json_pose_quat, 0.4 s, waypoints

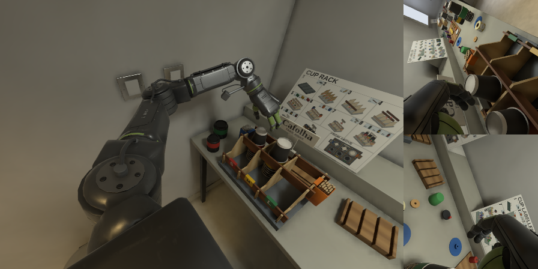R 382 -403 311, 14 -31 -94, 91 42 0, 71, tips 15 4 125, 24 90 126, 6 90 126, -9 40 66, -22 39 60. L 553 321 242, 41 -1 -91, 5 100 1, 63, tips 15 -8 124, 24 -86 125, 7 -86 126, -10 -41 66, -21 -39 59. Base. Head 55 42. Camera 70 68 614, 43 61 -67, 82 -57 0
{"right": {"position": [0.382, -0.403, 0.311], "rotation": [0.146, 0.530, 0.830, -0.094], "gripper": 0.071, "thumb": [0.015, 0.004, 0.125], "index": [0.024, 0.090, 0.126], "middle": [0.006, 0.090, 0.126], "ring": [-0.009, 0.040, 0.066], "little": [-0.022, 0.039, 0.060]}, "left": {"position": [0.553, 0.321, 0.242], "rotation": [0.212, 0.023, 0.977, -0.002], "gripper": 0.063, "thumb": [0.015, -0.008, 0.124], "index": [0.024, -0.086, 0.125], "middle": [0.007, -0.086, 0.126], "ring": [-0.010, -0.041, 0.066], "little": [-0.021, -0.039, 0.059]}, "base": [0.000, 0.000, 0.000], "head": [0.959, 0.735]}

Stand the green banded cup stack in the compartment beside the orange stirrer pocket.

{"right": {"position": [0.383, -0.403, 0.311], "rotation": [0.146, 0.529, 0.831, -0.094], "gripper": 0.072, "thumb": [0.015, 0.003, 0.125], "little": [-0.021, 0.039, 0.060]}, "left": {"position": [0.563, 0.307, 0.242], "rotation": [0.213, 0.036, 0.976, -0.007], "thumb": [0.015, -0.007, 0.124], "middle": [0.006, -0.086, 0.126]}, "base": [-0.001, -0.003, 0.030]}
